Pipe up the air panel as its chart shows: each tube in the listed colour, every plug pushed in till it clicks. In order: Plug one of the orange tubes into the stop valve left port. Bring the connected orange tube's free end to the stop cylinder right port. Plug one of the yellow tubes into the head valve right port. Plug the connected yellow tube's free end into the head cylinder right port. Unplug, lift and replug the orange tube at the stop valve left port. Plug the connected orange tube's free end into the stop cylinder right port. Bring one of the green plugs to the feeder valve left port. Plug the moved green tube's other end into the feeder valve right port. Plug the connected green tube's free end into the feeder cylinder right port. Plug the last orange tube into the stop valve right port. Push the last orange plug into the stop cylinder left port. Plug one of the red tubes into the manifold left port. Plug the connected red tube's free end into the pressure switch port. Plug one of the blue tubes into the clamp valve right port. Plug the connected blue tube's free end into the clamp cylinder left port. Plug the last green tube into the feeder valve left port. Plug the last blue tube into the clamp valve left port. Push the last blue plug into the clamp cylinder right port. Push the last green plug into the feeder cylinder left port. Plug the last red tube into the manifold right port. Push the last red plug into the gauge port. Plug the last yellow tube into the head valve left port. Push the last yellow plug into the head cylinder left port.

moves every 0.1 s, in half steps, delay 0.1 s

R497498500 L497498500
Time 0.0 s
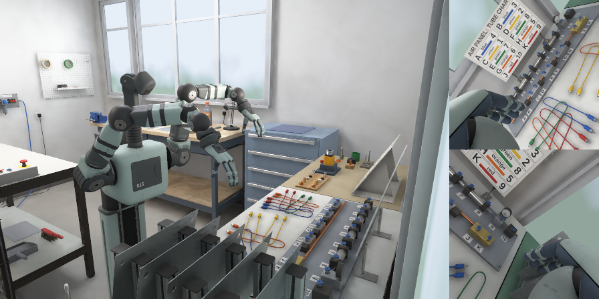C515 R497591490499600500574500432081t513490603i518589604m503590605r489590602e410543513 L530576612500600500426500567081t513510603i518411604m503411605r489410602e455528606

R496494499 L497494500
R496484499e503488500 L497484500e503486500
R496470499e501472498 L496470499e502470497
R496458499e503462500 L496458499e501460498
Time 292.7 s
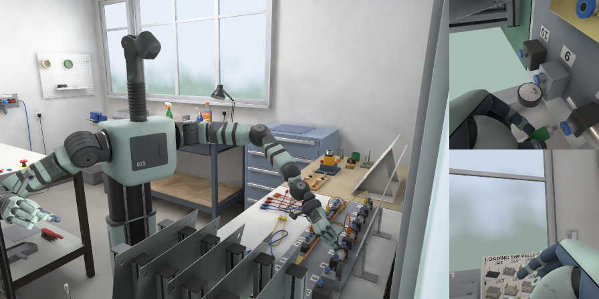C515 R405581405591541502522454414017t513519605i513560605m505537562r492534555e318600478 L585634466571568481526500596003t515472604i513450605m506462553r491463547e534567556

L500498503
hold
hold
hold
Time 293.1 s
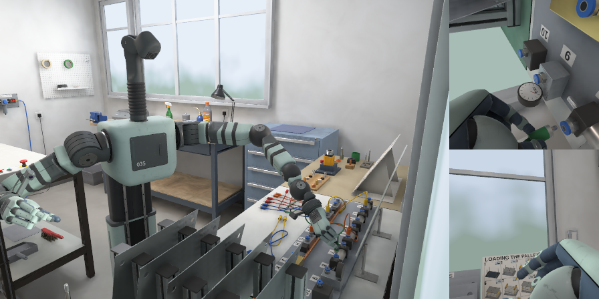C515 R405581405591541502522454414017t513519605i513560605m505537562r492534555e318600478 L585634466571568481526500596003t515472604i513450605m506462553r491463547e534567556

hold
hold
hold
hold
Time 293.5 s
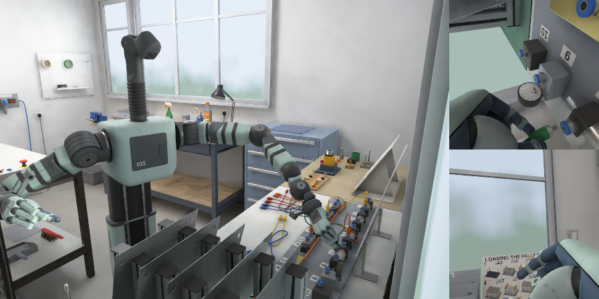C515 R405581405591541502522454414017t513519605i513560605m505537562r492534555e318600478 L585634466571568481526500596003t515472604i513450605m506462553r491463547e534567556

hold
hold
Lt499494498r500501501
hold
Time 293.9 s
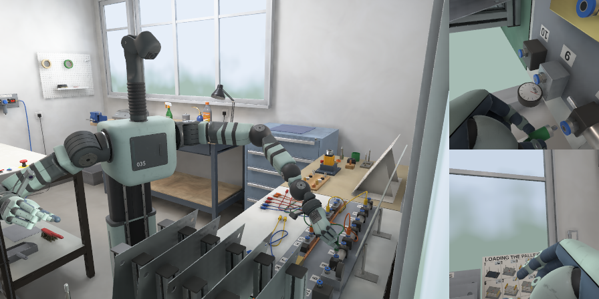C515 R405581405591541502522454414017t513519605i513560605m505537562r492534555e318600478 L585634466571568481526500596003t515472604i513450605m506462553r491463547e534567556

hold
hold
L500500503501500496500
L499504504500500493500
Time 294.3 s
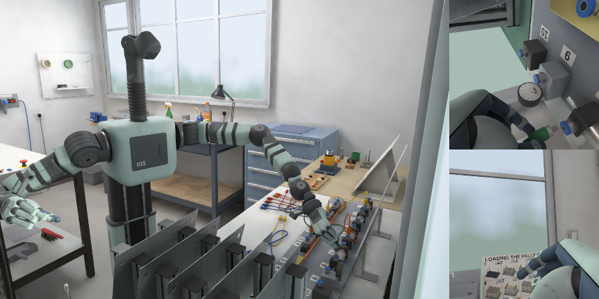C515 R405581405591541502522454414017t513519605i513560605m505537562r492534555e318600478 L585634466571568481526500596003t514472604i513450605m506462553r491464548e534567556

L499506504502500491500
L500506503503500492500
L500506503
L499508504
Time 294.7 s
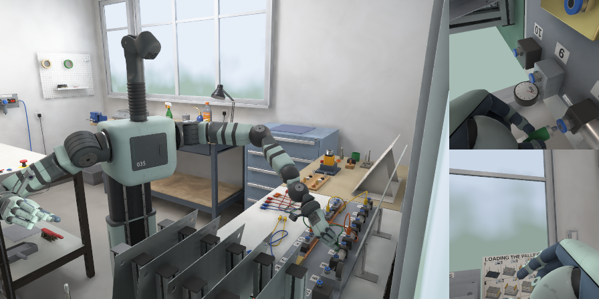C515 R405581405591541502522454414017t513519605i513560605m505537562r492534555e318600478 L586635466574564482526497596003t514472604i513450605m506462553r491464548e533568555

L499508504498500499500
L500506503496500499500
L499508504494500501500
L501510506496500502500t501492497i501508497
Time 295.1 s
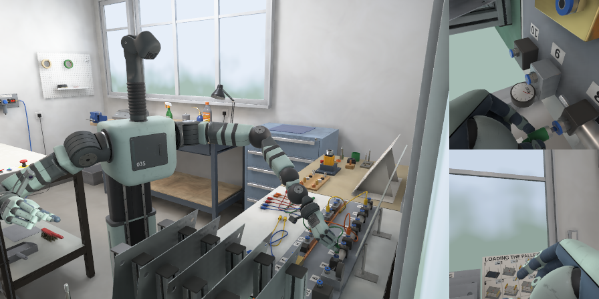C515 R405581405591541502522454414017t513519605i513560605m505537562r492534555e318600478 L586637467575563481526498596003t513472604i513450605m506462553r491464548e533569556

Lt501490497i501510497r500499499
Lt502489496i502511496
Lt502488496i502513495
Lt503486495i503515494
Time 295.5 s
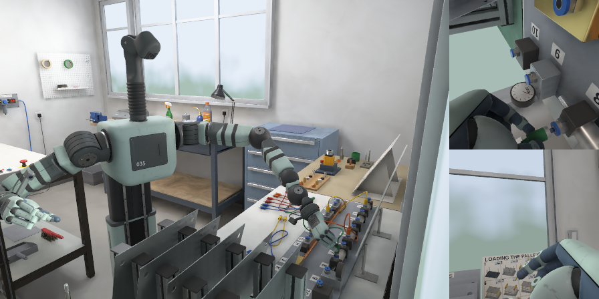C515 R405581405591541502522454414017t513519605i513560605m505537562r492534555e318600477 L586638467575563480526500596003t513471604i513450605m506462553r491464547e533570556

hold
hold
Lt503486495
hold
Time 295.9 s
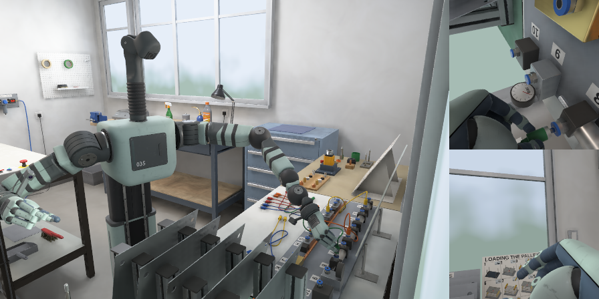C515 R405581405591541502522454414017t513519605i513560605m505537562r492534555e318600477 L586637467575563480526500596002t513471604i514450605m506462553r491463547e533570556

hold
hold
hold
L501510506499500502500
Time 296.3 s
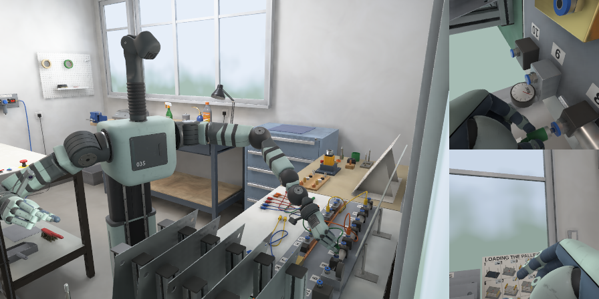C515 R405581405591541502522454414017t513519605i513560605m505537562r492534555e318600477 L586637467575563480526500596002t513471604i514450605m506462553r491463547e533570556

L502514507496500502500e500518503
Lt504487496i501513495m500500499e500518507
hold
L502510507
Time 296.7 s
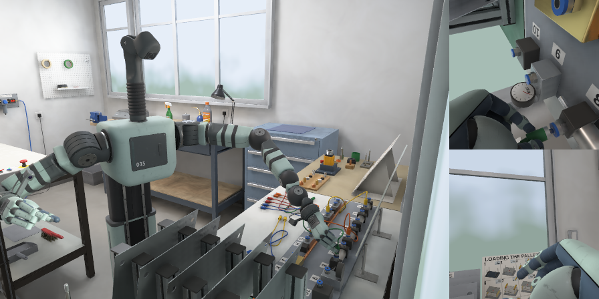C515 R404581405591541502522454414017t513519605i513560605m505537562r492534555e318600477 L586638467574563478526502596002t513471604i514450605m506462553r491463547e534572557

hold
Lt505488496
Li502512496
hold
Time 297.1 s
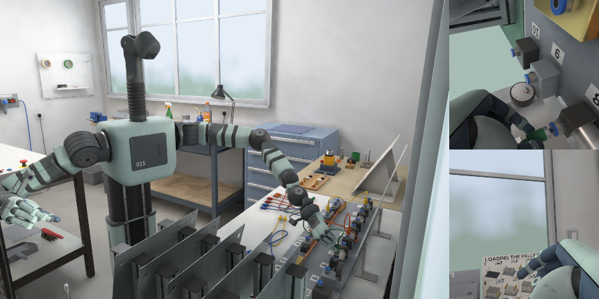C515 R405581405591541502522454414017t513519605i513560605m505537562r492534555e318600477 L586638467574563478526502596002t513471604i513450605m506462552r491463547e534572557

hold
hold
hold
hold
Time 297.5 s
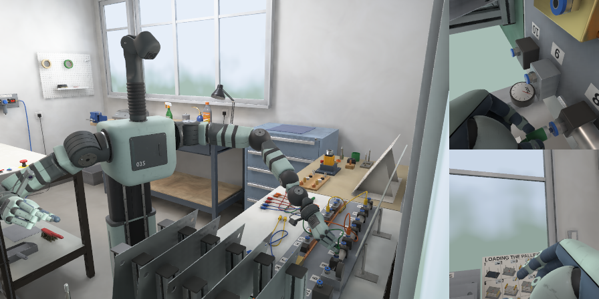C515 R405581405591541502522454414017t513519605i513560605m505537562r492534555e318600477 L586638467574563478526502596002t513471604i513450605m506462552r491463547e534572557

hold
hold
hold
hold
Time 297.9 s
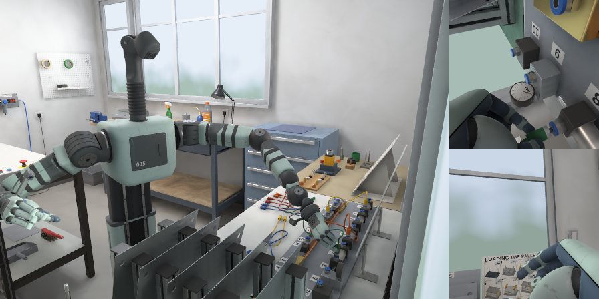C515 R405581405591541502522454414017t513519605i513560605m505537562r492534555e318600477 L586638467574563478526502596002t513471604i513450605m506462552r491463547e534572557

hold
hold
hold
hold
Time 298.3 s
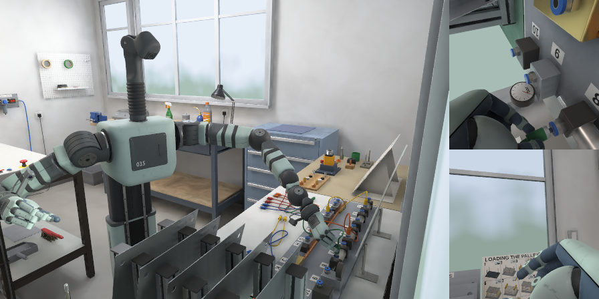C515 R405581405591541502522454414017t513519605i513560605m505537562r492534555e318600477 L586638467574563478526502596002t513471604i513450605m506462552r491463547e534572557

hold
hold
hold
hold
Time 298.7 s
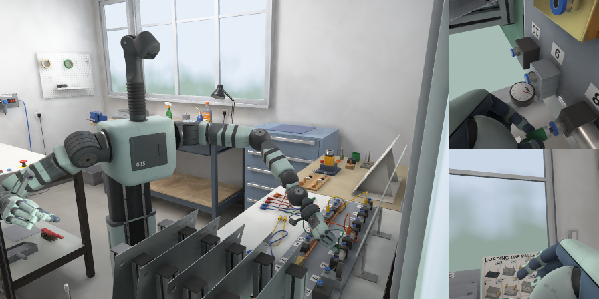C515 R405581405591541502522454414017t513519605i513560605m505537562r492534555e318600477 L586638467574563478526502596002t513471604i513450605m506462552r491463547e534572557

hold
hold
hold
Lt506489496
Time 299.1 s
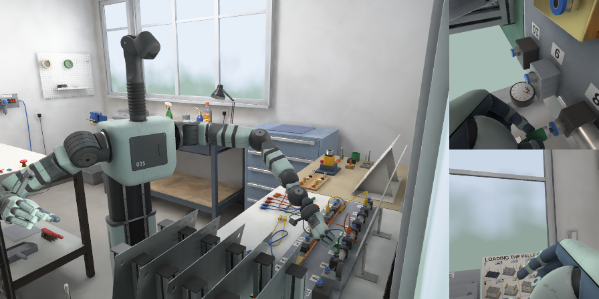C515 R405581405591541502522454414017t513519605i513560605m505537562r492534555e318600477 L586638467574563478526502596002t513471604i513450605m506462552r491463547e534572557

hold
hold
hold
hold
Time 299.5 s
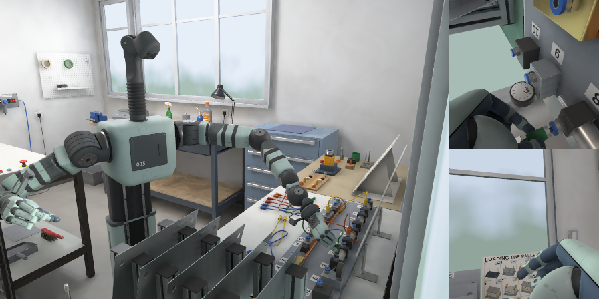C515 R405581405591541502522454414017t513519605i513560605m505537562r492534555e318600477 L586638467574563478526502596002t514471604i513450605m506462552r491463547e534572557

hold
hold
hold
hold
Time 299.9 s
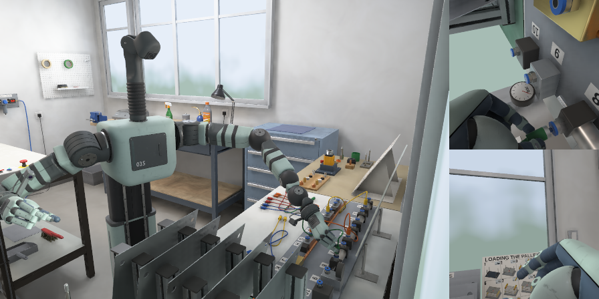C515 R405581405591541502522454414017t513519605i513560605m505537562r492534555e318600477 L586638467574563478526502596002t515471604i513450605m506462552r491463547e534572557

hold
hold
hold
hold
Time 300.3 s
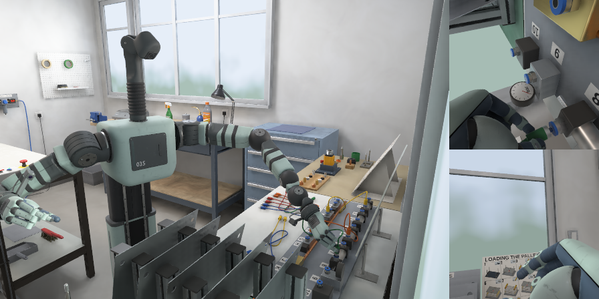C515 R405581405591541502522454414017t513519605i513560605m505537562r492534555e318600477 L586638467574563478526502596002t515471604i513450605m506462552r491463547e534572557

hold
hold
hold
hold
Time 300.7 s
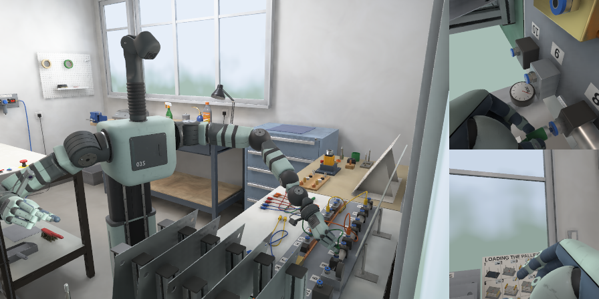C515 R405581405591541502522454414017t513519605i513560605m505537562r492534555e318600477 L586638467574563478526502596002t515471604i513450605m506462552r491463547e534572557

Lt503489496
L499512504t504481493i504519492m500500501
L499514504499500502500t504475489i505525487
L501514506t505475488
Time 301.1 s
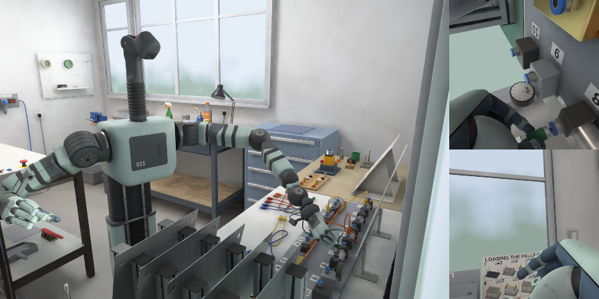C515 R404581405591541502522454414017t513519605i513560605m505537562r492534555e318600477 L586638467575563478526502596002t514471604i513450605m506462553r491463547e534572557

L501516506499500502500t505474488i506526486
L501516506500500503500
hold
hold
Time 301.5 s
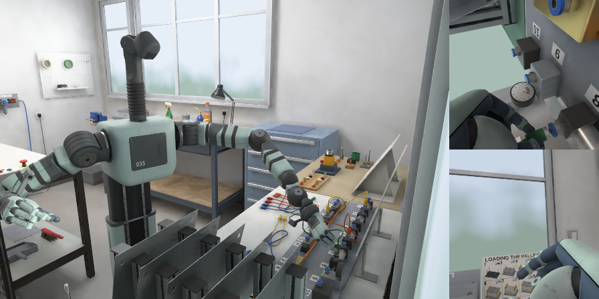C515 R404581405591541502522454414017t513519605i513560605m505537562r492534555e318600477 L586638467574563477526504596001t513470604i513451605m506462553r491463547e534573557

hold
hold
hold
hold
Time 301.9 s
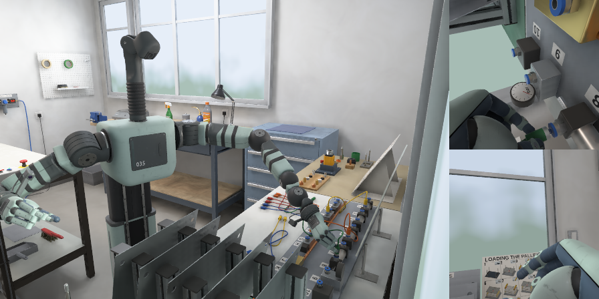C515 R404581405591541502522454414017t513519605i513560605m505537562r492534555e318600477 L586638467574563477526504596001t513470604i513451605m506462553r491463547e534573557

hold
hold
hold
L501518506499500502500
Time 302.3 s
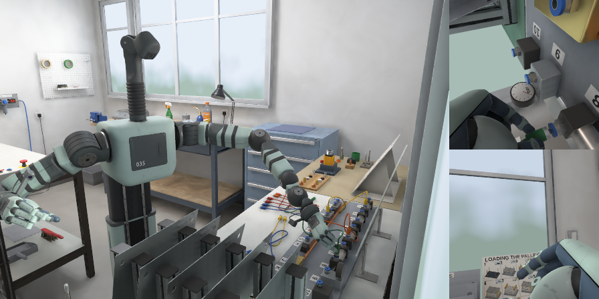C515 R404581405591541502522454414017t513519605i513560605m505537562r492534555e318600477 L586638467574563477526504596001t513470604i513451605m506462553r491463547e534573557

L501520506498500503500
L501524508498500503500
L501526508
L501524508500500503500t508474488
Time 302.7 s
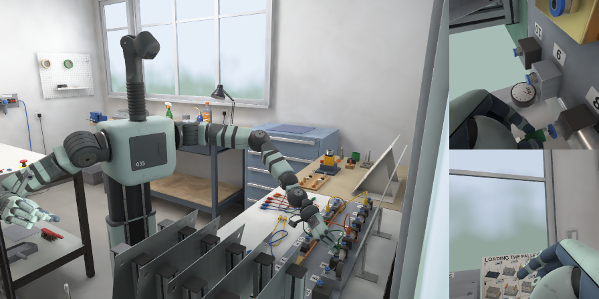C515 R404581405591541502522454414017t513519605i513560605m505537562r492534555e318600477 L586639467574563475526507596001t512470604i513450605m506462553r491463547e534574558

hold
hold
hold
hold
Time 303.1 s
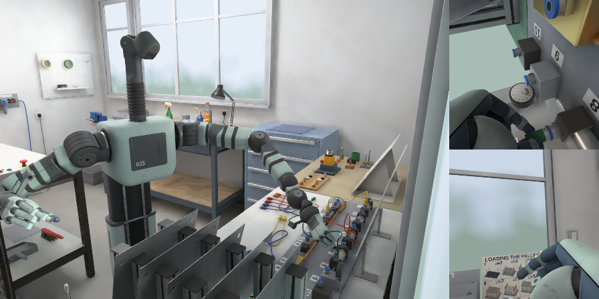C515 R404581405591541502522454414017t513519605i513560605m505537562r492534555e318600477 L586640467574563475526508596001t513470604i513451605m506462553r491463547e534575558

hold
hold
hold
hold
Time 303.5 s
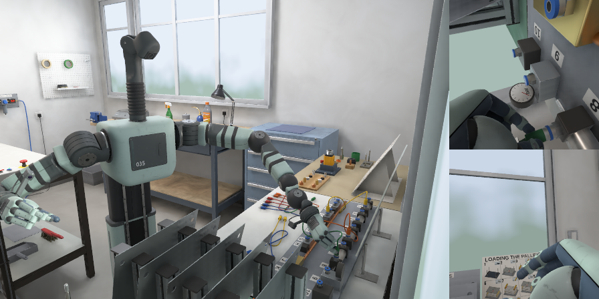C515 R404581405591541502522454414017t513519605i513560605m505537562r492534555e318600477 L586640467574563475526508596001t513470604i513451605m506462553r491463547e534575558

hold
Lt509474488
hold
hold
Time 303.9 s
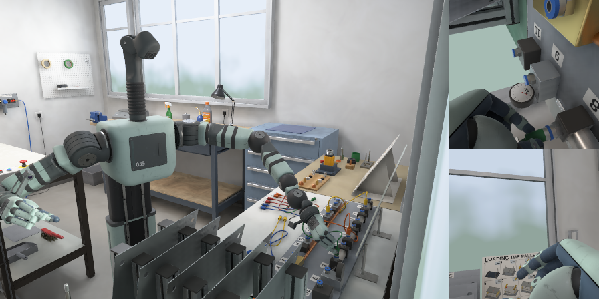C515 R404581405591541502522454414017t513519605i513560605m505537562r492534555e318600477 L586640467574563475526508596001t513470604i513451605m506462553r491463547e534575558

hold
hold
hold
hold
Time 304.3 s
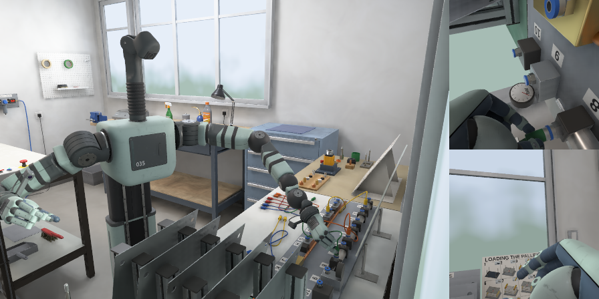C515 R404581405591541502522454414017t513519605i513560605m505537562r492534555e318600477 L586640467574563475526508596001t513470604i513451605m506462553r491463547e534575558

hold
hold
hold
hold
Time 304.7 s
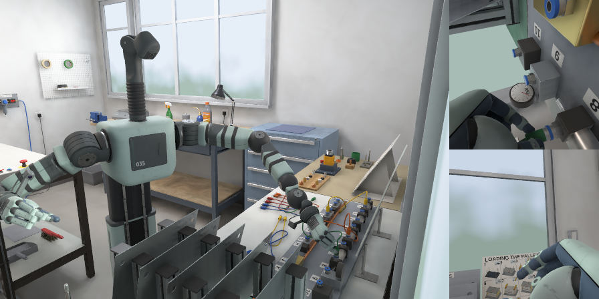C515 R404581405591541502522454414017t513519605i513560605m505537562r492534555e318600477 L586640467574563475526508596001t513470604i513451605m506462553r491463547e534575558

hold
hold
hold
hold
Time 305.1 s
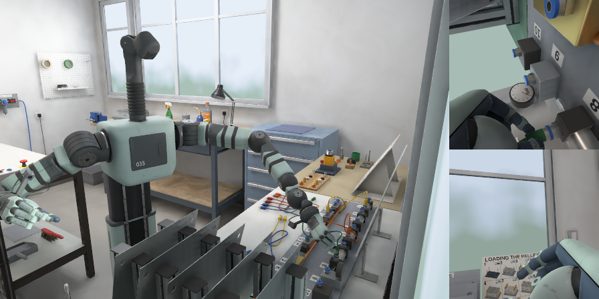C515 R404581405591541502522454414017t513519605i513560605m505537562r492534555e318600477 L586640467574563475526508596001t513470604i513451605m506462553r491463547e534575558

hold
hold
hold
hold
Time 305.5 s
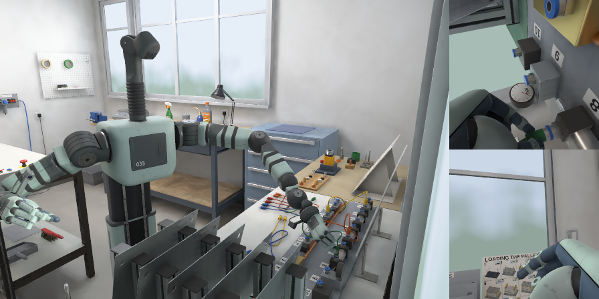C515 R404581405591541502522454414017t513519605i513560605m505537562r492534555e318600477 L586640467574563475526508596001t513470604i513451605m506462553r491463547e534575558

hold
hold
hold
hold
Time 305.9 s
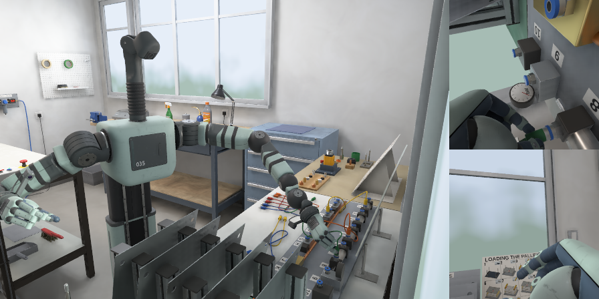C515 R404581405591541502522454414017t513519605i513560605m505537562r492534555e318600477 L586640467574563475526508596001t513470604i513451605m506462553r491463547e534575558

hold
hold
hold
hold
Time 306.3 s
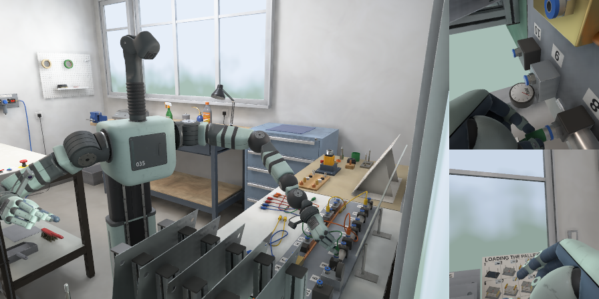C515 R404581405591541502522454414017t513519605i513560605m505537562r492534555e318600477 L586640467574563475526508596001t513470604i513451605m506462553r491463547e534575558

hold
hold
hold
hold
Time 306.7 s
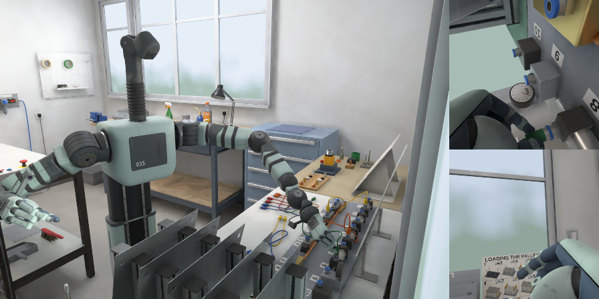C515 R404581405591541502522454414017t513519605i513560605m505537562r492534555e318600477 L586640467574563475526508596001t513470604i513451605m506462553r491463547e534575558

hold
Lt509474487i505525487
hold
hold
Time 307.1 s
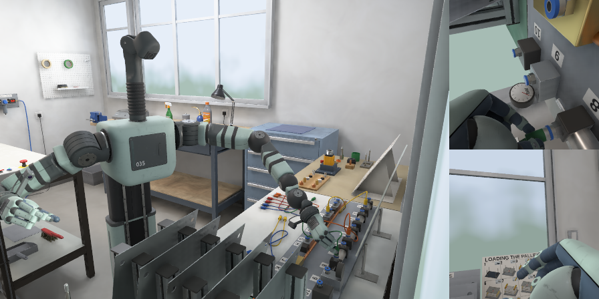C515 R404581405591541502522454414017t513519605i513560605m505537562r492534555e318600477 L586640467574563475526508596001t513470604i513451605m506462553r491463547e534575558

hold
hold
hold
hold
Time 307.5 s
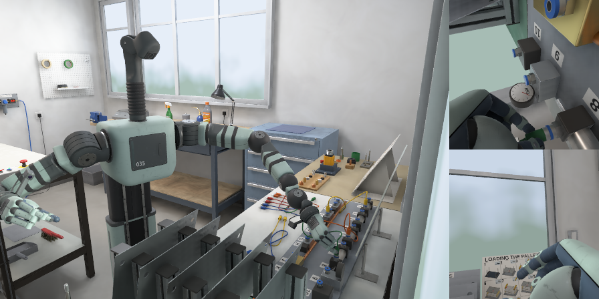C515 R404581405591541502522454414017t513519605i513560605m505537562r492534555e318600477 L586640467574563475526508596001t514470604i513450605m506462553r491463547e534575558

hold
hold
hold
hold
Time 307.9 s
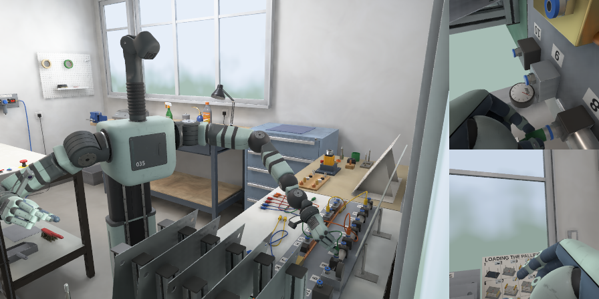C515 R404581405591541502522454414017t513519605i513560605m505537562r492534555e318600477 L586640467574563475526508596001t514470604i513450605m506462553r491463547e534575558

hold
hold
hold
hold
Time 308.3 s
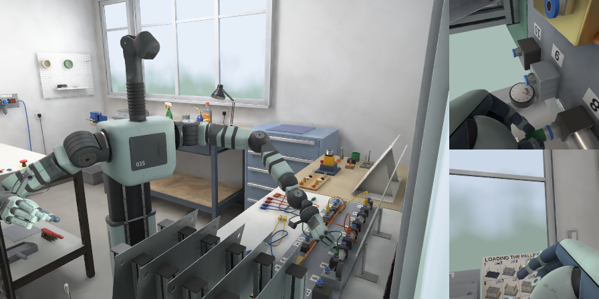C515 R404581405591541502522454414017t513519605i513560605m505537562r492534555e318600477 L586640467574563475526508596001t514470604i513450605m506462553r491463547e534575558

hold
hold
hold
hold
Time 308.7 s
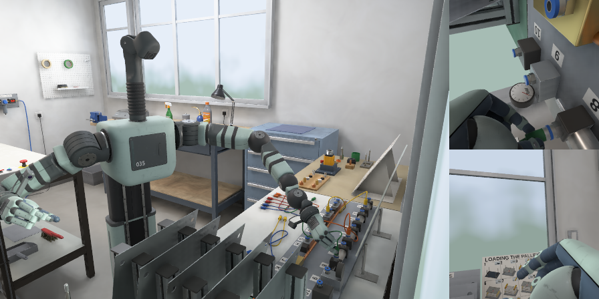C515 R404581405591541502522454414017t513519605i513560605m505537562r492534555e318600477 L586640467574563475526508596001t514470604i513450605m506462553r491463547e534575558

hold
hold
hold
hold
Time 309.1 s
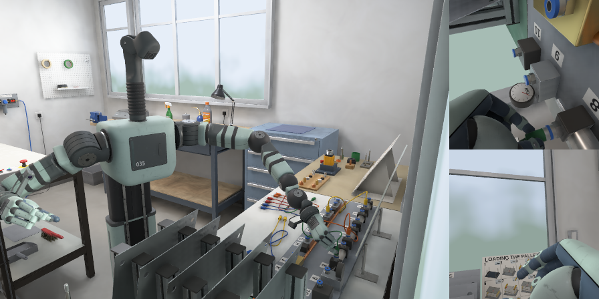C515 R404581405591541502522454414017t513519605i513560605m505537562r492534555e318600477 L586640467574563475526508596001t514470604i513450605m506462553r491463547e534575558

hold
hold
hold
hold
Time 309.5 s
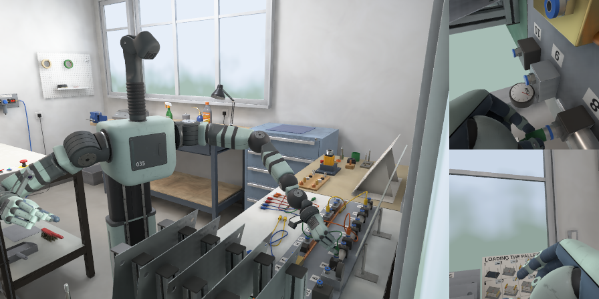C515 R404581405591541502522454414017t513519605i513560605m505537562r492534555e318600477 L586640467574563475526508596001t514470604i513450605m506462553r491463547e534575558

hold
hold
hold
hold
